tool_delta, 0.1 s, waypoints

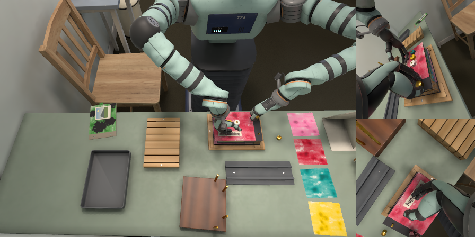R 169 791 340, 80 57 -19, -55 82 14, 36, tips 13 15 105, 20 63 105, 5 63 105. L 272 809 408, 2 100 1, 91 -2 41, 10, tips 14 -27 104, 21 -50 106, 5 -50 105. Base. Camera 883, -5 89 45, 100 5 0

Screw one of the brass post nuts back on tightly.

R500504502501500500507t500501500i500500500m501513501 L499498500502500571490t501491497i499506498m500506498 B500500500
